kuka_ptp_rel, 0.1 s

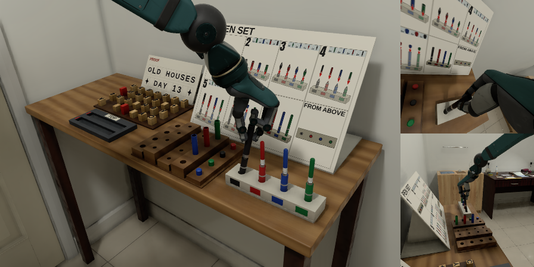R joints 21 42 84 25 5, 673 -212 920, -11 9 -99, 90 -41 -14, 1, tips 16 34 125, 16 57 126, 7 45 63. Torso joints 605. Camera 322 -692 1257, 39 78 -48, 88 -48 -7

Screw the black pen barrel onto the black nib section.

PTP_REL {A1 0.04, A2 -0.08, A3 0.15, A4 -0.14, A5 0.27}
GRIP(0.0)
